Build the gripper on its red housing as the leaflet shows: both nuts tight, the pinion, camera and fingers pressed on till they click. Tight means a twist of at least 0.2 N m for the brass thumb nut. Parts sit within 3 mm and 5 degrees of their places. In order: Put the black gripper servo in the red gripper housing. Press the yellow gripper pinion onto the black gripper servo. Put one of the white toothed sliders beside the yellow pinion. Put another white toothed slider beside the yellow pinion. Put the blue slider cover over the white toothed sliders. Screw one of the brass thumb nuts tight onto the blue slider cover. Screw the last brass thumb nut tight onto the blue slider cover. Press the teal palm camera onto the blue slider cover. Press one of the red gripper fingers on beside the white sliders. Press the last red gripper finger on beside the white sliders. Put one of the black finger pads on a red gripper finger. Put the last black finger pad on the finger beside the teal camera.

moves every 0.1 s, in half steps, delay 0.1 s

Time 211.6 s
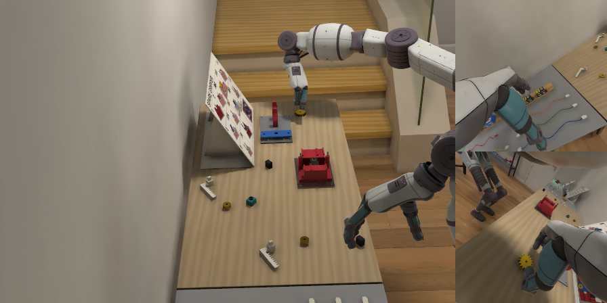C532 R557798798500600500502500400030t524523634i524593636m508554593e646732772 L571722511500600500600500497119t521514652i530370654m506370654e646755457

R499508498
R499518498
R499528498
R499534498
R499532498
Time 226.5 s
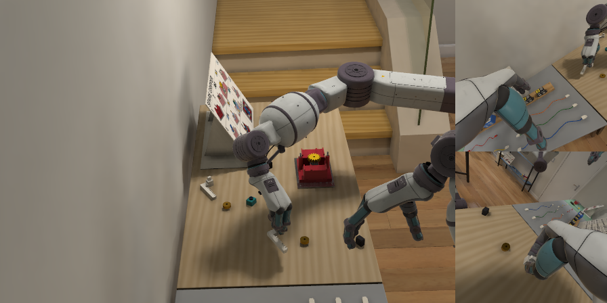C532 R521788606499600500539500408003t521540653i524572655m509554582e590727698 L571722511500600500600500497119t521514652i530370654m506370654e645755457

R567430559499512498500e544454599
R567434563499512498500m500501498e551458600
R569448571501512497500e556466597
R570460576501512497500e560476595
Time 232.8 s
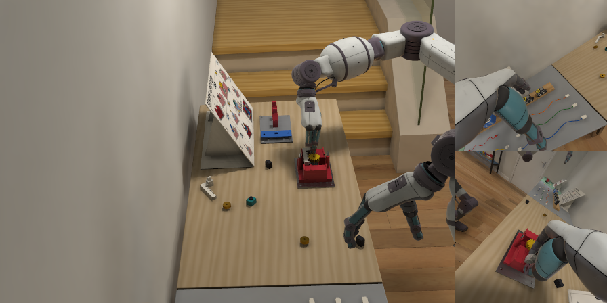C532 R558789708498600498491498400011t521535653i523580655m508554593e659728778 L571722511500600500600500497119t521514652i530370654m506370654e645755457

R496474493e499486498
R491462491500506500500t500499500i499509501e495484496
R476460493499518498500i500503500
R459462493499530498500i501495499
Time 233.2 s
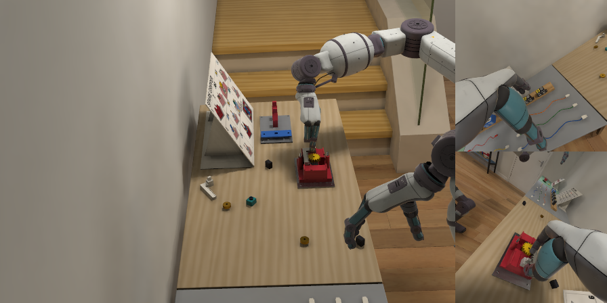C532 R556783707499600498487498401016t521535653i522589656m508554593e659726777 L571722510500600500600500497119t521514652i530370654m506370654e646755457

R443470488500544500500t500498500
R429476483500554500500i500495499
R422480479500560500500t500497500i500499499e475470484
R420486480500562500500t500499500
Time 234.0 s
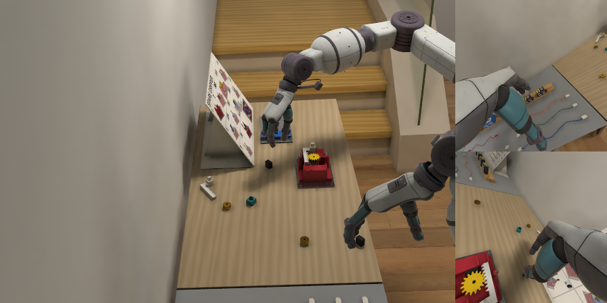C532 R526776701501600498418499443017t521532653i523584655m508554593e647715770 L571722511500600500600500497119t521514652i530370654m506370654e645755457

R416500480501564502500e438480454
R418502479501562502500e432470444
R416498480504562503500
R419498481504564503500
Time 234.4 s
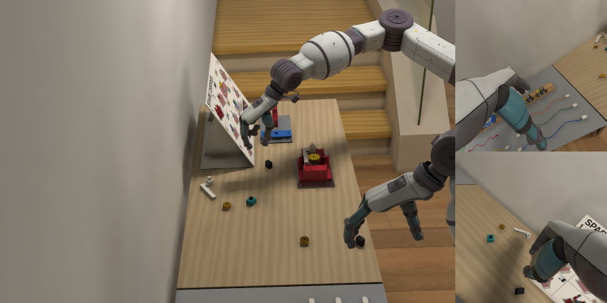C532 R507775697501600498401500486018t521531653i523584655m508554593e634710760 L571722511500600500600500497119t521514652i530370654m506370654e645755457

R420504480504564503500e424470416
R419516478503564501500e421480407
R421526477503564501500e415494396
R425536480504564500500e419508392
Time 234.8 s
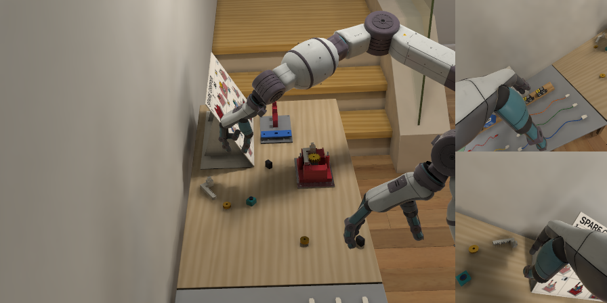C532 R490777693501600497406501534018t521531653i523584655m508554593e618704743 L571722511500600500600500497119t521514652i530370654m506370654e645755457

R429542483505564502500e423520387
R432548485505562502500e423534378
R439546486504556503500e431544380 Le502502499
R449540487503548501500e443550390 Le503500498
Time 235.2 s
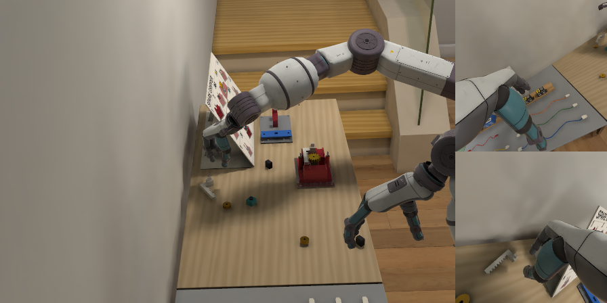C532 R475786689500600498431501573018t521531653i523584655m508554593e600709718 L571722511500600500600500497119t521514652i530370654m506370654e645755457

R463526491503534501500
R479518491504522500500
R491506496
R497502499
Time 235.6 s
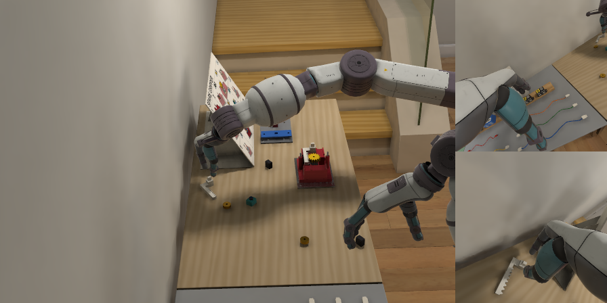C532 R468792687501600499450501587018t521531653i523584655m508554593e591718699 L571722511500600500600500497119t521514652i530370654m506370654e646755457

R499500503501500502500
hold
R500502500
R500510500
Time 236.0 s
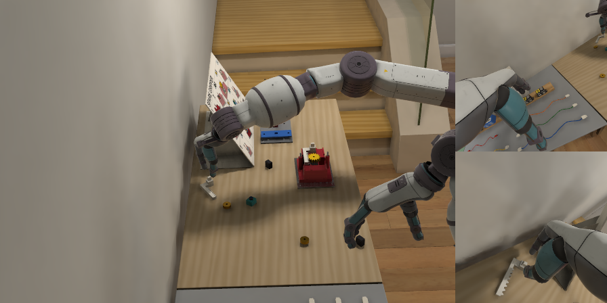C532 R467792687500600500450500587018t521531653i523584655m508554593e591718698 L571722511500600500600500497119t521514652i530370654m506370654e646755457

R500520500
R500532500
R499536498
R499534498
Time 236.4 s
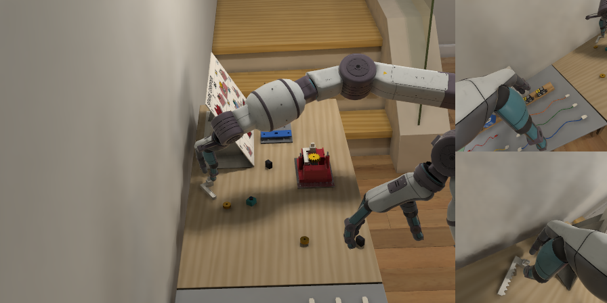C532 R467797687500600500450500587018t521531653i523584655m508554593e590721698 L571722511500600500600500497119t521514652i530370654m506370654e646755457

R500524500t500502500i500497500
R500516500t500505500i500494500
R500512500t500505500i500494500
Rt500505500i501493500
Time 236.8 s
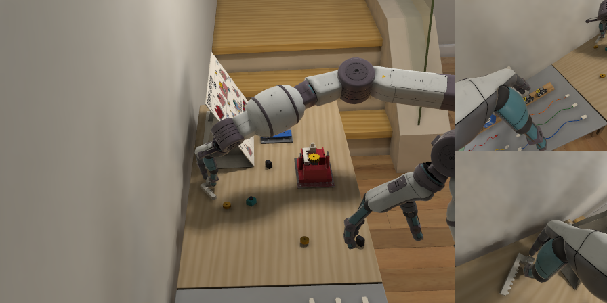C532 R467802687500600500450500587013t521534653i523581655m508554593e590724698 L571722511500600500600500497119t521514652i530370654m506370654e646755457

Rt500504500i501493500
Rt500504500i501493500
Rt500504500i501493500
Rt500503499i500496498
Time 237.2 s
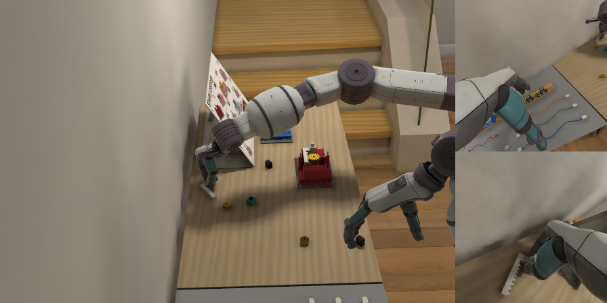C532 R467802687500600500450500587005t521538653i524574656m508554593e590724698 L571722511500600500600500497119t521514652i530370654m506370654e646755457

Rt501509497i502490496m501500497
Rt502516495i503485494m501499496
Rt502517495i503484495
Rm500500496
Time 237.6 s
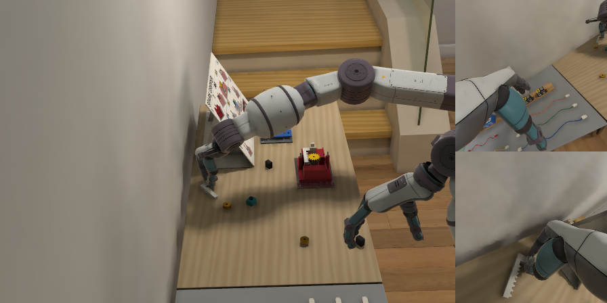C532 R467802687500600500450500587003t521539653i525572655m509553590e590724698 L571722511500600500600500497119t521514652i530370654m506370654e646755457

R500494500m500500496
R503486501m500500496e504484503
R509472500500492500500m500500496e512468521
R518460499500482500500e517460543
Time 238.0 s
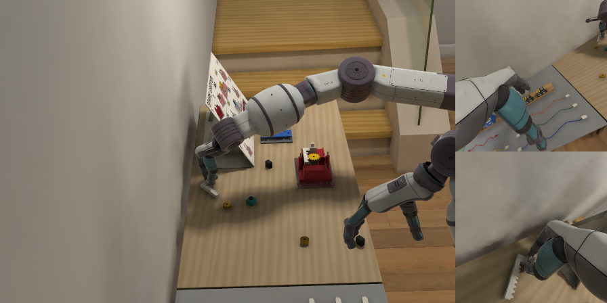C532 R468800687500600500449500586003t521539653i525572655m509553585e590723698 L571722511500600500600500497119t521514652i530370654m506370654e646755457

R530450500500468500500m500500496e530446570
R540444498500456500500
R551440497499446498500
R560442497497438499500t504516495m500501498e565452608
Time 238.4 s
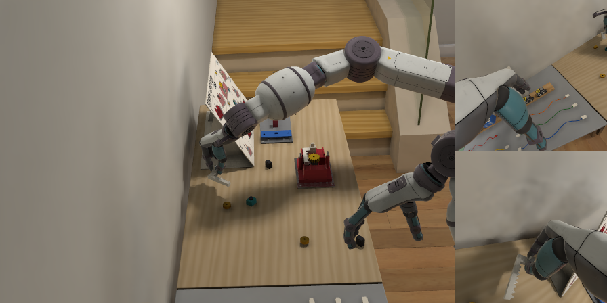C532 R475789687500600501428499569003t521539653i525572655m509553581e597712712 L571722511500600500600500497119t521514652i530370654m506370654e646755457

R567446497497436499500e571462607
R571450500497436499500e572476602
R574462498498436497500m500502499e570492594
R576474497498436497500e569504587
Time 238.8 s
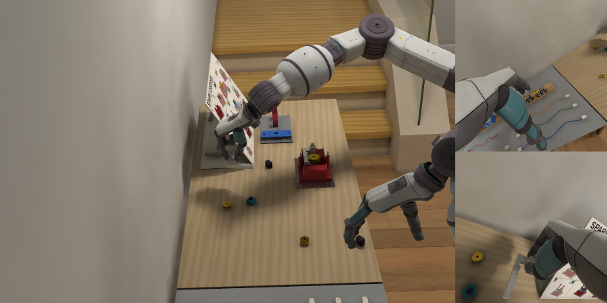C532 R489778686499600501404499528003t521540653i525572655m509555579e611703734 L571722511500600500600500497119t521514652i530370654m506370654e646755457

R580488497496436497500e566518582
R583496497496438497500e565524576
R585500496496438497500e560530567
R587500495498436497500e555532558
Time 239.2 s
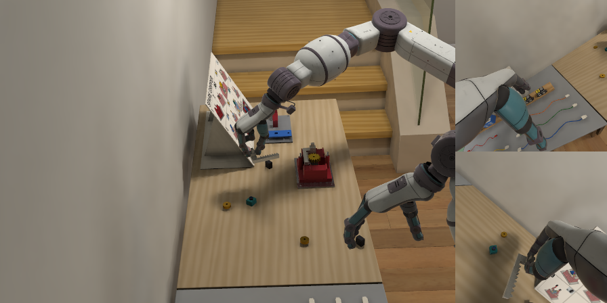C532 R507775685499600501402499481004t522540653i525572655m509556579e626706752 L571722511500600500600500497119t521514652i530370654m506370654e646755457

R585500496498436497500e551534551
R583498497498436497500e545536544
R583504497498436497500e539540538
R582508496498436497500e534540532
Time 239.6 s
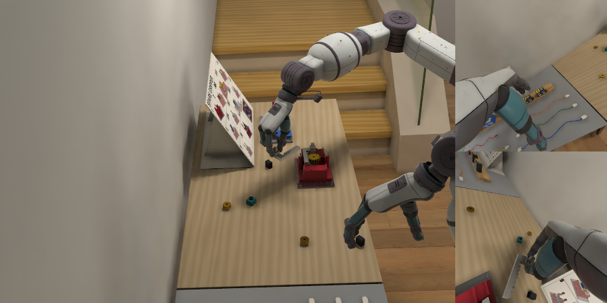C532 R526775684499600502422500438004t522540653i525572655m509556579e638712763 L571722511500600500600500497119t521514652i530370654m506370654e646755457

R582512496498436497500e524536523
R582514496498436497500e519530517
R580520497499438494500e515530515
R576524497499442494500e509522509
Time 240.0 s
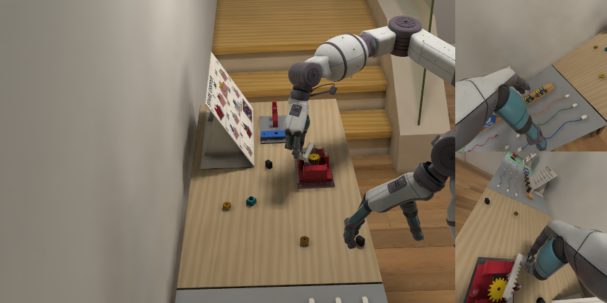C532 R544777683498600501459500409004t522540653i525572655m509556579e645720770 L571722511500600500600500497119t521514652i530370654m506370654e646755457

R561524498500454496500e503520505
R541520500500466496500e499518503
R523516501500480496500e497508499
R511514499501492497500
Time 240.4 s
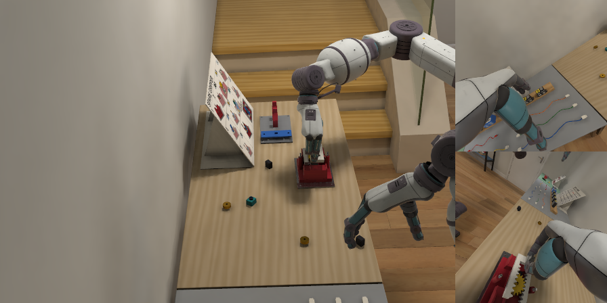C532 R556782683499600501489501401004t522540653i525572655m509556579e647724771 L571722511500600500600500497119t521514652i530370654m506370654e646755457

hold
R500502500499498498500
hold
R500502500
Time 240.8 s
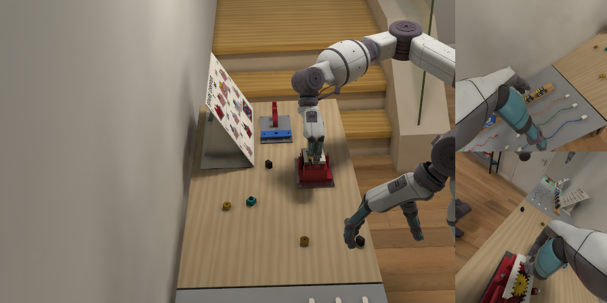C532 R557783682500600501492501400004t522540653i525572655m509556579e647725771 L571722511500600500600500497119t521514652i530370654m506370654e646755457

hold
hold
R501502502497502499500
R502506503491506496500
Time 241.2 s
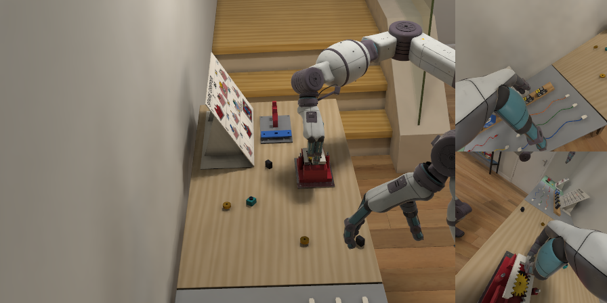C532 R557783682500600501492501400004t522540653i525572655m509556579e647725771 L571722511500600500600500497119t521514652i530370654m506370654e646755457

R502508503489506497500
R503508501t504515496i502484494
R502506499
R500506500
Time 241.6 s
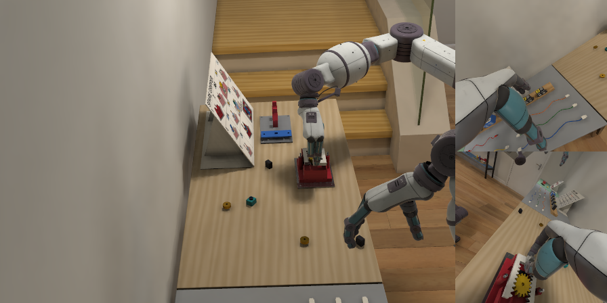C532 R557785683502600495489495401004t522540653i525572655m509556579e648727773 L571722511500600500600500497119t521514652i530370654m506370654e646755457

R498506501
R497506499
R496504500
R497504502
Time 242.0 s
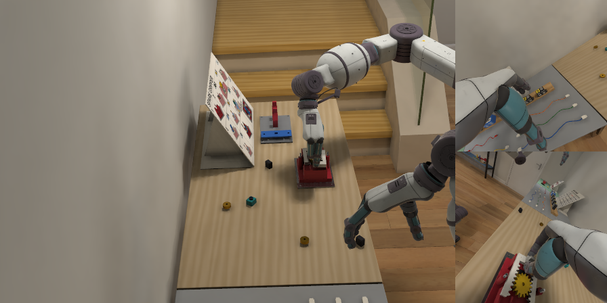C532 R557786682502600495489495401004t523539653i525572655m509556579e648728772 L571722511500600500600500497119t521514652i530370654m506370654e646755457

R498504501
R500506500
R500508500
R500510500
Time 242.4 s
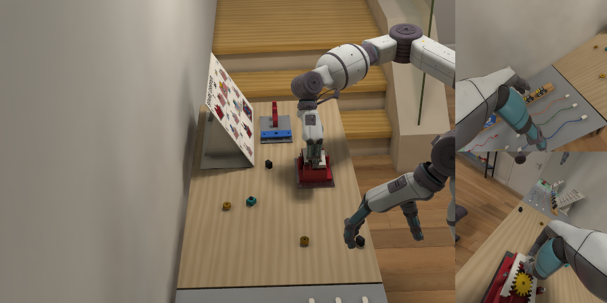C532 R556787683502600495489495401004t523539653i525572655m509556579e648728772 L571722511500600500600500497119t521514652i530370654m506370654e646755457

R500508500
hold
hold
R503502501499500503500
R504498500499498507500
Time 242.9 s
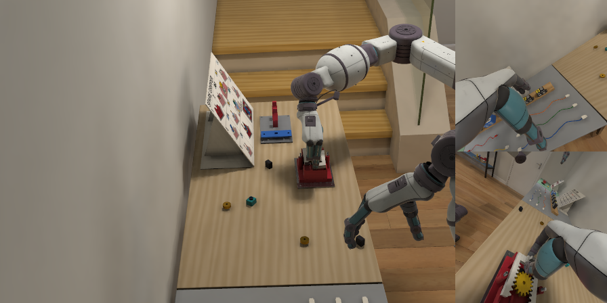C532 R556788683502600495489495401004t523539653i525572655m509556579e648728772 L571722511500600500600500497119t521514652i530370654m506370654e646755457

R505496502500494512500
R505494502499494514500
R504496500500496512500
hold
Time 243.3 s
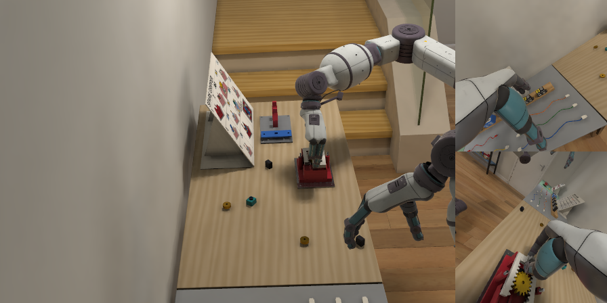C532 R557787683493600495492494400004t523539653i525572655m509556579e651729774 L571722511500600500600500497119t521514652i530370654m506370654e646755457

R497502499499498503500
R497506499e500494500
R500508500
R501506502
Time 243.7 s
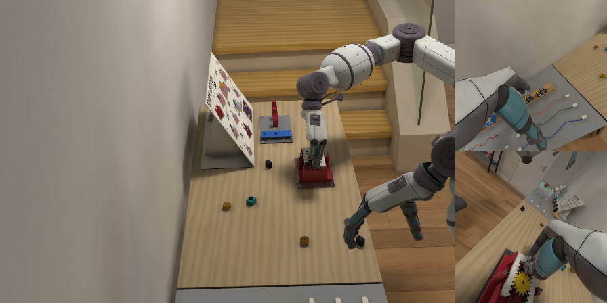C532 R557788683491599495494494400004t523539653i525572655m509556579e651729774 L571722511500600500600500497119t521514652i530370654m506370654e646755457

R501506502
R501506502
hold
R500506500
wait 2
Rt501508498i501492497
R501504502t500499500i500499500
Ri500501500
R500502500
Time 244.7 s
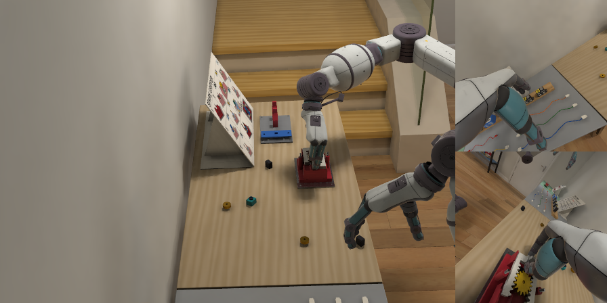C532 R557788683491599495494494400006t522538653i524573655m509556579e652729774 L571722511500600500600500497119t521514652i530370654m506370654e645755457

hold
R499502498t500499500i500500499
Rt501495500i500504500
R500502500t500493500i499508499m500498504
Rt500493500i499507500m500499504
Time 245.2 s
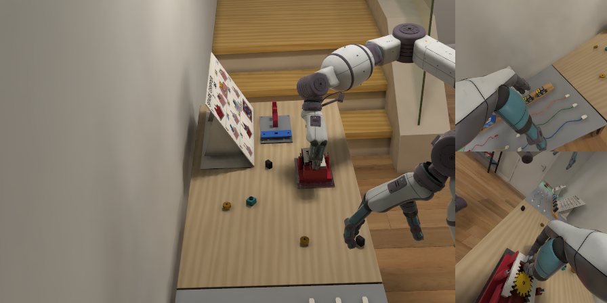C532 R557789682491599495494494400009t522537653i524576655m509556579e651729774 L571722511500600500600500497119t521514652i530370654m506370654e645755457

Rt499493501i499504500m500499510
Rt499493501m500499509
R500500500t499492501m500500508
Rt499492502i500499500m500499504
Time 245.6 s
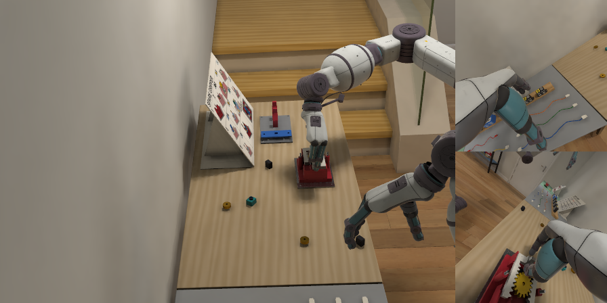C532 R557789682491599495494494400012t522535652i523582655m509554589e651729774 L571722510500600500600500497119t521514652i530370654m506370654e645755457

R499502503t499492502m499500503
Rt499492502
hold
R497500504
R497492504t499491501
R498482505
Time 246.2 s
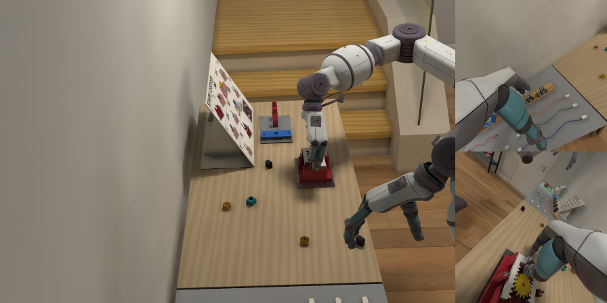C532 R557788682491599495494494400013t522534653i523581655m508554593e651729774 L571722510500600500600500497119t521514652i530370654m506370654e645755457

R500468504
R501460502
R500464500t500505500
R500474500t501508499
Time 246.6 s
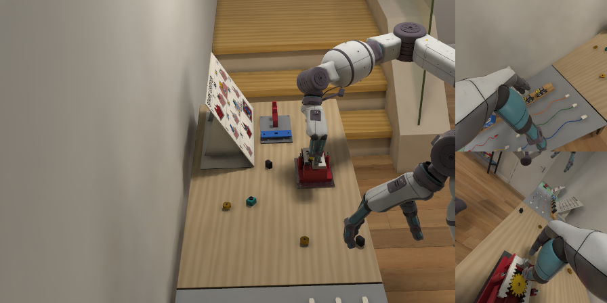C532 R557782683491599495493494400021t521526654i523581655m508554593e652727774 L571722511500600500600500497119t521514652i530370654m506370654e645755457

R500486500t501509499
hold
hold
hold
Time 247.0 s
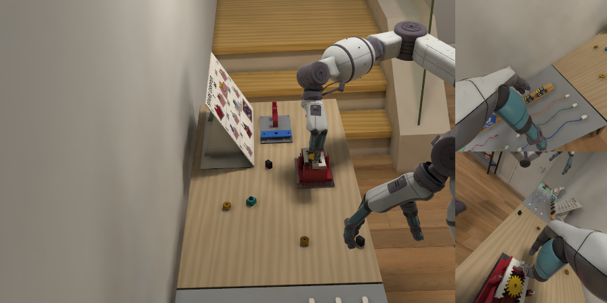C532 R557779683491599495494494400012t522535653i523581655m508554593e652727774 L571722511500600500600500497119t521514652i530370654m506370654e645755457

Rt500499501i500503501m500500501
Rt499489502i500513502m500502511
Rt499472503i502530503m499518541
Rt500463500i507537500m498553557
Rt501464497i510533496m501569546
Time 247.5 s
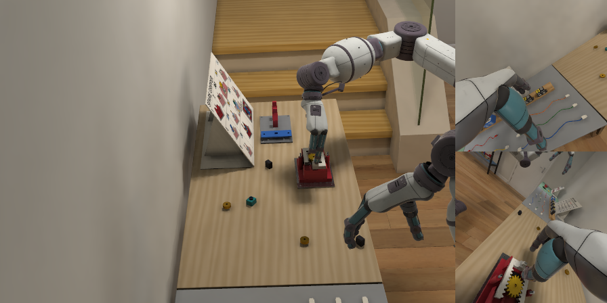C532 R557779683491599495494494400045t521517656i524604658m507561622e652727774 L571722511500600500600500497119t521514652i530370654m506370654e645755457

Rt501476496i508519496m502550520
Ri504511497m502527502
Rm501513499
hold
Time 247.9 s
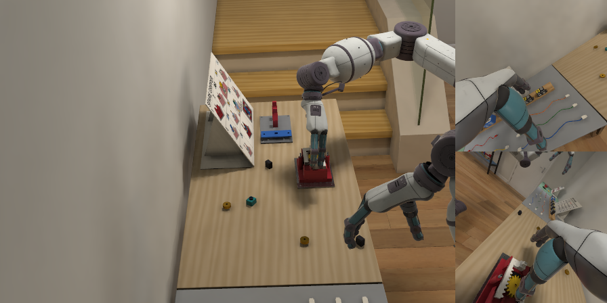C532 R557779682491599495494494400118t522487652i533628654m509624655e652727774 L571722511500600500600500497119t521514652i530370654m506370654e645755457

R499500503500502500500
R495498512499508498500m500501500e506494503
R489494529499516498500e514494508
R479486553499530498500e530496513
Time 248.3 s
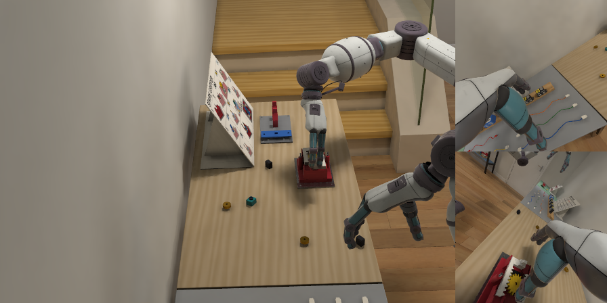C532 R556778684492600495489494401119t522486652i533630654m509630654e652726774 L571722510500600500600500497119t521514652i530370654m506370654e646755457

R472482573498540497500e539496517
R464478591497550495500e542498518
R458484601499556494500e541498516
R460490605500556496500e538502515
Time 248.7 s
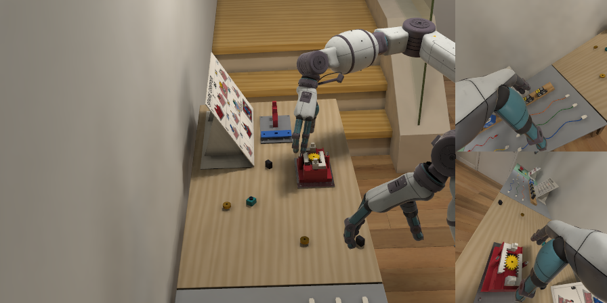C532 R549775702494600495457493410119t522486652i534630654m509630654e660725778 L571722511500600500600500497119t521514652i530370654m506370654e646755457

R462496604501556497500e537502514
R462500605501558497500e531498510
R462504601501558497500
R461514599501558497500
